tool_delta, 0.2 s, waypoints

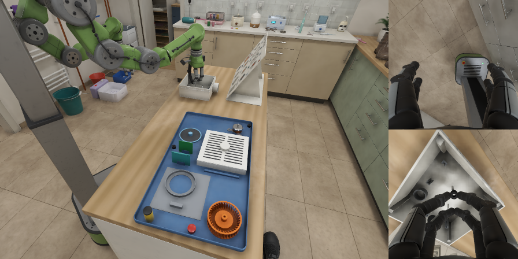R 15 512 1054, 0 100 6, -49 -5 87, 10, tips 18 -11 147, 18 15 147, -18 8 146, -18 -4 146. L -442 524 1218, 0 100 0, 65 0 -76, 126, tips 18 74 147, 18 -74 147, -18 -74 147, -18 74 147. Base. Camera 581, 1 64 77, 100 -1 0

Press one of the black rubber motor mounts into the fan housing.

R499500519505500500490t500510496i500484493m500487494r500513494 L500500500500500500500 B500500500
